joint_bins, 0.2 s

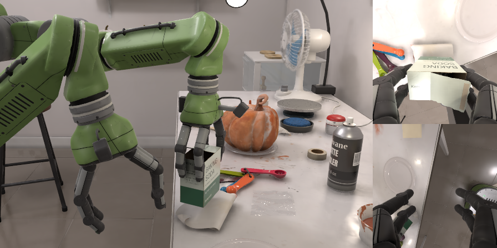R joints 5 -12 62 79 119 149 -80, 533 -236 881, 27 -1 -96, -93 -25 -26, 79, tips 18 -48 147, 18 47 147, -18 48 147, -18 -48 146. L joints -22 53 26 22 44 -125 130, 657 -33 868, 0 0 -100, -44 -90 0, 81, tips 18 51 147, 18 -46 147, -18 -46 147, -18 51 146. Torso joints 617. Camera 617 -775 1187, 1 95 -30, 100 -1 0

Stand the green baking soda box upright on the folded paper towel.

128 128 128 128 128 128 128 161 128 128 128 128 128 128 128 128 128 128 128 128 128 129 119 130 122 138 122 134 128 128 128 128 128 128 128 128 128 128 128 128 128
